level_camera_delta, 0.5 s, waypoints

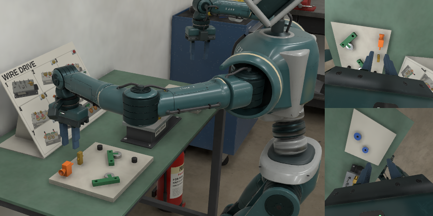R 162 605 1847, 0 100 0, 97 0 26, 45. L -255 690 1262, 1 100 1, -86 0 51, 30. Base. Camera 791, 1 41 91, 100 -3 0

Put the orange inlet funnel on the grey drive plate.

R500500500 L486533485499489501510 B500500500
